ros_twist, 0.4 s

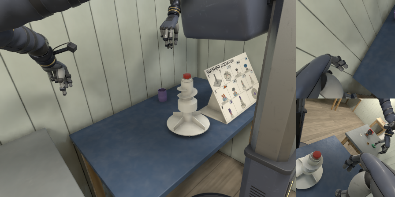R 436 -185 406, -1 0 -100, -30 95 0, 54, tips 15 12 124, 24 81 125, 7 81 125, -10 40 66, -22 39 59. L 558 330 322, 0 0 -100, -87 50 0, 68, tips 15 -5 124, 24 -88 125, 6 -88 125, -10 -40 66, -21 -39 60. Base. Camera -217 512 587, 71 -55 -44, -65 -75 -11

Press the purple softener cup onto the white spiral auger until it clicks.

right_twist: {linear: {x: 0.156, y: -0.068, z: -0.052}, angular: {x: 0.01, y: 0.00, z: -1.12}}
right_gripper: {position: 0.058}
right_thumb: {thumb_x: 0.000, thumb_y: -0.003, thumb_z: 0.000}
right_index: {index_x: 0.000, index_y: 0.005, index_z: 0.000}
right_middle: {middle_x: 0.000, middle_y: 0.006, middle_z: 0.000}
right_ring: {ring_x: 0.000, ring_y: 0.000, ring_z: 0.000}
right_little: {little_x: 0.000, little_y: 0.000, little_z: 0.000}
left_twist: {linear: {x: 0.000, y: 0.000, z: 0.000}, angular: {x: 0.00, y: 0.00, z: 0.00}}
left_gripper: {position: 0.068}
left_thumb: {thumb_x: 0.000, thumb_y: 0.000, thumb_z: 0.000}
left_index: {index_x: 0.000, index_y: 0.000, index_z: 0.000}
left_middle: {middle_x: 0.000, middle_y: 0.000, middle_z: 0.000}
left_ring: {ring_x: 0.000, ring_y: 0.000, ring_z: 0.000}
left_little: {little_x: 0.000, little_y: 0.000, little_z: 0.000}
cmd_vel: {linear: {x: 0.000, y: 0.000}, angular: {z: 0.000}}
